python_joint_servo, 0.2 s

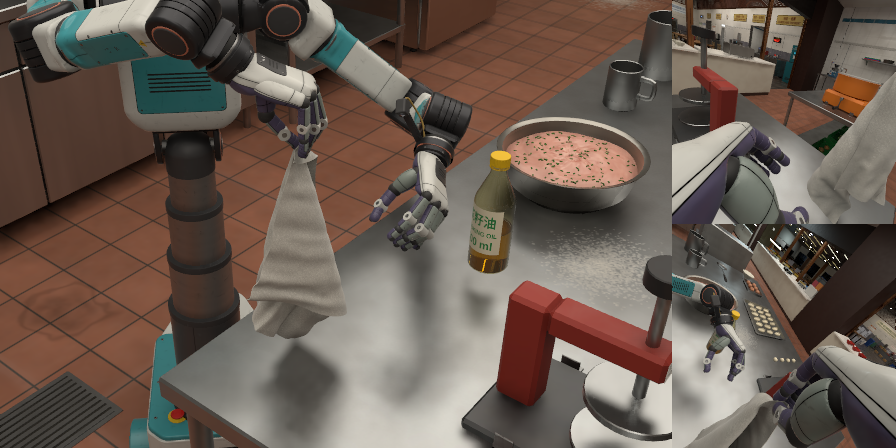R joints 104 -3 -72 45 114 -75 -39, 577 186 377, 0 14 -99, 2 99 14, 0, tips 16 46 118, 21 59 122, 4 57 122, -12 53 120, -28 56 107. L joints -5 48 23 117 76 -58 43, 478 330 171, 27 -75 -61, -95 -32 -2, 49, tips 15 -15 122, 21 -80 123, 4 -80 123, -13 -81 119, -28 -82 106. Torso joints 424. Camera 1591 122 914, -83 10 -55, 11 99 1
right.servo_j([1.815, -0.051, -1.257, 0.778, 1.989, -1.303, -0.683])
right.gripper.move(0.000)
right.move_thumb(0.016, 0.046, 0.118)
right.move_index(0.021, 0.059, 0.122)
right.move_middle(0.004, 0.057, 0.122)
right.move_ring(-0.012, 0.053, 0.120)
right.move_little(-0.028, 0.056, 0.107)
left.servo_j([-0.092, 0.842, 0.399, 2.050, 1.323, -1.010, 0.751])
left.gripper.move(0.049)
left.move_thumb(0.015, -0.015, 0.122)
left.move_index(0.021, -0.080, 0.123)
left.move_middle(0.004, -0.080, 0.123)
left.move_ring(-0.013, -0.081, 0.119)
left.move_little(-0.028, -0.082, 0.106)
torso.move(0.424)

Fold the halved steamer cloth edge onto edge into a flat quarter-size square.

right.servo_j([1.829, -0.067, -1.285, 0.722, 2.052, -1.331, -0.761])
right.move_thumb(0.017, 0.054, 0.115)
right.move_index(0.020, 0.049, 0.119)
right.move_middle(0.004, 0.054, 0.121)
right.move_little(-0.027, 0.056, 0.108)
left.servo_j([-0.083, 0.829, 0.392, 2.040, 1.333, -1.005, 0.774])
left.move_little(-0.028, -0.082, 0.107)
